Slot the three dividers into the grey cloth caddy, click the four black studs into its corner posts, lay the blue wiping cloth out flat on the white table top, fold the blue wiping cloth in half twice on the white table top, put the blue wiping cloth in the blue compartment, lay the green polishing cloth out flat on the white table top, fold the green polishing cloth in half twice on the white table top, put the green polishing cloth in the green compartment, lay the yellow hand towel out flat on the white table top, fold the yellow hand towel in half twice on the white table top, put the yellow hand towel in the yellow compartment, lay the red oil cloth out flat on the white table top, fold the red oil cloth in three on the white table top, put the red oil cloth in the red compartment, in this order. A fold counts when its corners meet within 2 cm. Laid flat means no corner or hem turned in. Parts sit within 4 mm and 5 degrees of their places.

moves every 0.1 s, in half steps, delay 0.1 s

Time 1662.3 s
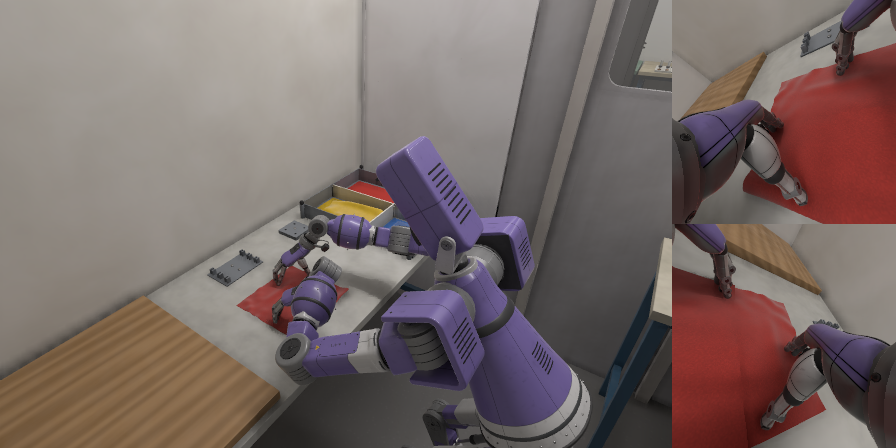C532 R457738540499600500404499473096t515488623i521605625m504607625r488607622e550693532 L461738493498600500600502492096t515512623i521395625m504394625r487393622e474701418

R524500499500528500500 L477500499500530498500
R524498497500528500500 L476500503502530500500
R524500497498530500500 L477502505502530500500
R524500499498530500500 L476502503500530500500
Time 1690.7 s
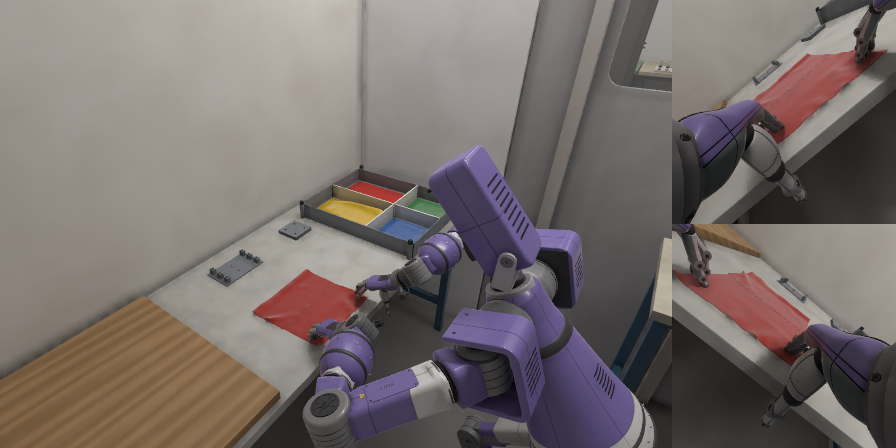C532 R525740507486599508414484548096t515490624i522603625m503605625r487604622e614685537 L491740462489599512568516429096t515510624i521399626m504396625r487396621e494685366

R523506483e509496502 L523506483
R522504487m500494501 L519506483i500497499m500504500
R516504490i499499500 L513506487i500499500
R511506493i499500500m500495501 L508506492i500501500
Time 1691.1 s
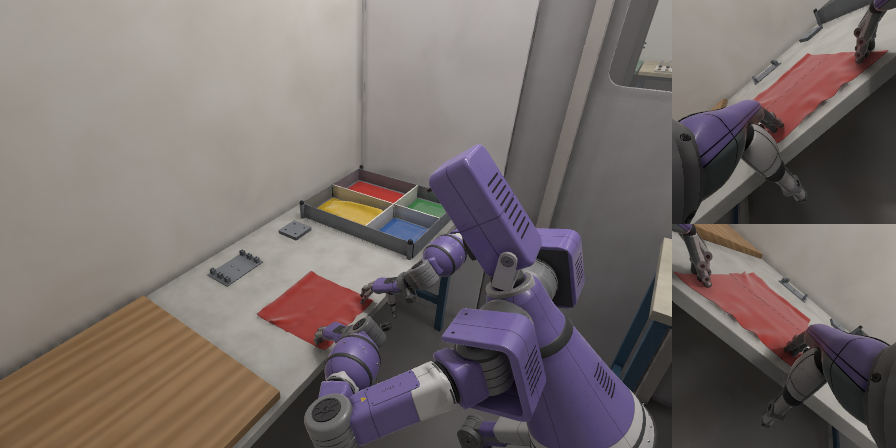C532 R530740504486599508414483548096t515490624i522603625m504604625r487604622e615685537 L495740459489599512568516429096t515510624i521396625m504395625r487396621e495685364

hold
hold
L502506498m500504501
R506504499m500494501 L505506497
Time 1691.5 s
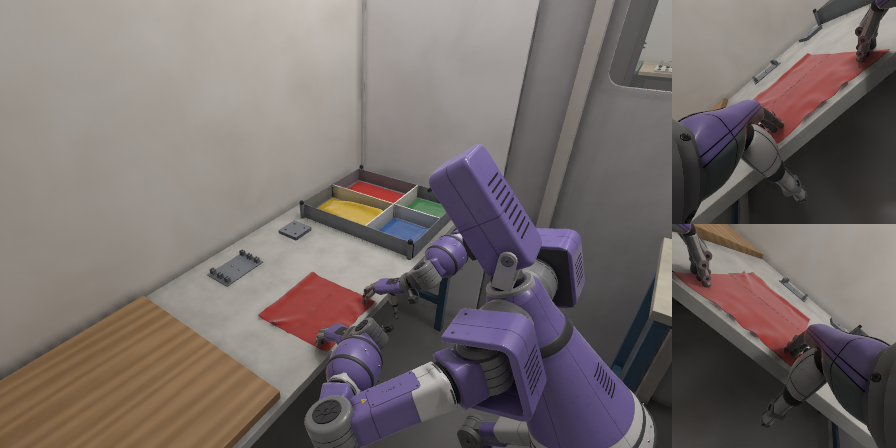C532 R531740503486599508414484548096t515490624i521603625m504604625r487604622e616686537 L496740458489599512568516429096t515510624i521397625m504396625r487396621e496685363

R509504496 L511506493m500505501
R515506493 L514506489
R519506492 L517506484
R518506490 L517506484
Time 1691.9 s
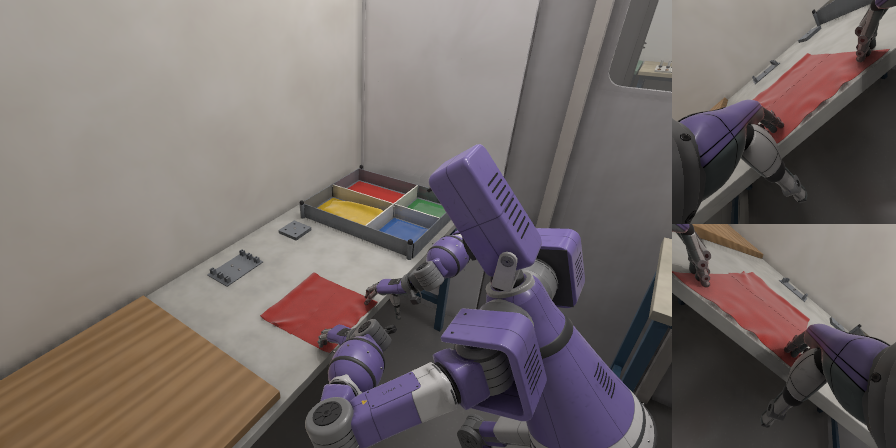C532 R533740502486599508414484548096t515490624i521603625m504603625r487604622e617686537 L498740457489599512568516429096t515510624i521397625m504396625r487396621e496686362

R519506492 L517506484
R519506492 L515506486
R518506490 L515504486m500506501
R516506490 L511504487m500506502
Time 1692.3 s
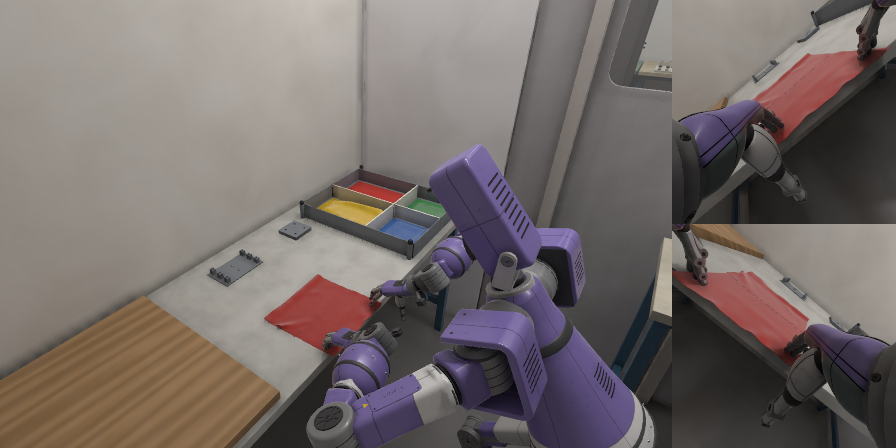C532 R536740500486599508414484548096t515490624i521603625m504603625r487604622e619686537 L502740454489599512568516429096t515510624i521397625m504396625r487396621e497686360

R512504491m500496501 L510506492
L507506494
hold
hold
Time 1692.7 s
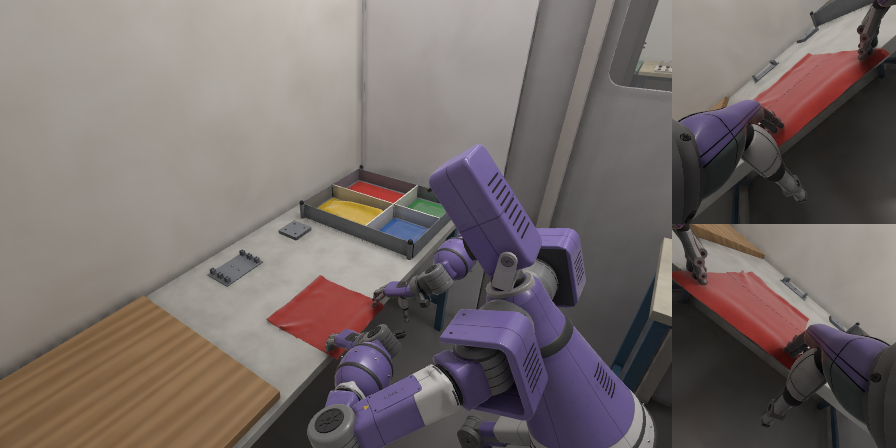C532 R538740499486599508414484548096t515490624i521603625m504603626r487604622e620687537 L503740452489599512568516429096t515510624i521397625m504396626r487396621e497686359

hold
hold
R500496498 L500498500e495492505
R498486498500498498500t500502500i500499500m501495500r500499500e493488504 L498490502500498498500t500499500i500501500m500507500r500501500
R494486501504498507500 L497488505507498505500i500501501m500506500
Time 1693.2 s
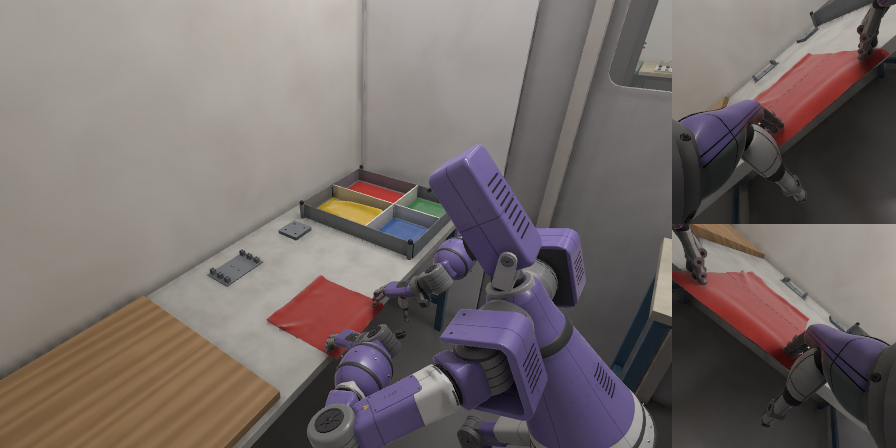C532 R538740499486599508414484548096t515490624i521603625m504602626r487604622e619687537 L504740452489599511568516429096t515510624i521397625m504398626r487396621e497686359

R495492503508500519500t500502501i500498501m500500499r500497500 L493490504513500513500t500498500i500502500m500501499r500502500
R495502505513502524500m499502500r500498500 L490500502519500520500m500497499r500502500
R495510505516500527500t500503501i500497501m499501500r500497500 L490508502524500523500t500497500i500503500m500498499r500503500
R495514507517500529500i500499500 L490512502526500523500m500499500
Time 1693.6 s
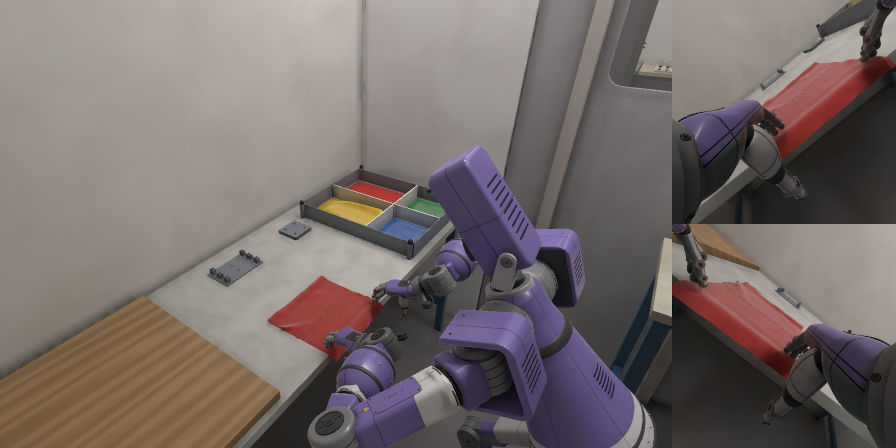C532 R537738500475596514416472546093t515492624i521602626m504599625r487602622e621688537 L502738453480596520567528431092t515508624i521399625m504402626r487398621e498687357

R496514509515500529500i500499500m500498500r500497500e518528490 L491514504524500523500i500502500r500503500
R495514507515500531500i500501500m501500500 L493514504524500523500t500498500i500502500m500501500
R495512505517500531500t500507501i500497501m500498500r500497500 L492514502526500523500t500497500i500503500m500503500r500503500e513524493
R495512503517500529500t500503500i500496500m500497500 L492512502526500523500t500494501i500503501m500501500
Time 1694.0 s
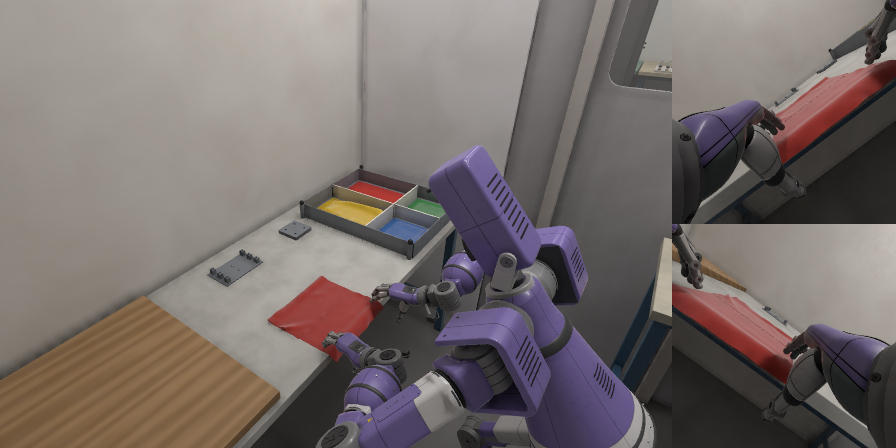C532 R535740502455586525425449541090t515495625i521600626m504599626r488599621e625695535 L499740455464586537560551438088t515505624i521402625m504401625r488401621e502694354

R495512503517500529500t500502499i500497499m500496499r500496500 L495510503524500523500t500490501i500506501m500503500r500504500
R495512503517500529500t500500499m500496500e499526486 L497512503524500523500t500497500i500503500m500504500
R495512503517500529500t500502499i500498499m500495500r500495500 L497512503524500523500t500495500i500502500m500502500r500505500
R493510504515500529500t500504500i500495500 L497512505524500523500t500501500m500502500r500502500
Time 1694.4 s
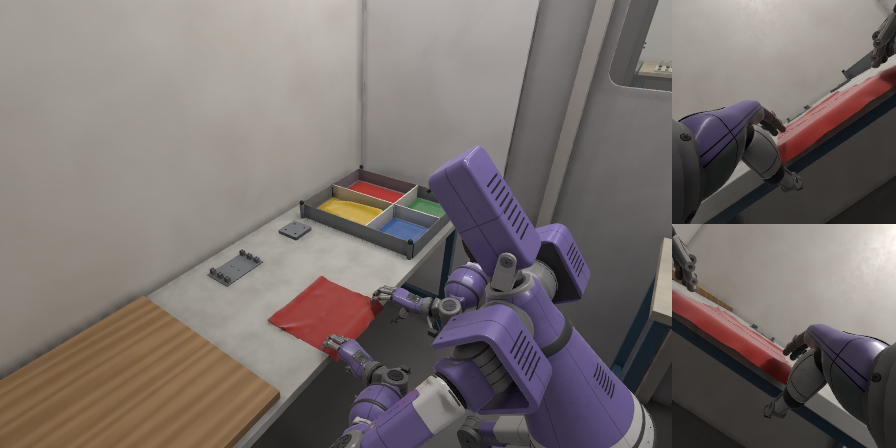C532 R533742503438570535438429533082t515499625i521596625m504595625r488595621e626702532 L497742456450570551549572450076t515497625i521407626m504405625r488405621e504700354

R495512503515500529500t500503500i500498500m500499500r500495500 L499510506524500523500t500498500i500504500m500505500r500505500
R495510503517500529500t500510501i500494501m500497500r500497500 L499508506524500523500i500503500
R495510503516500527500t500505500i500495500m500496500r500497500e482526484 L497508507524500523500t500497500i500503500m500505500r500504500
R489508505513500524500i500497500m500498500 L492508510518500518500t500499500i500499500m500501500
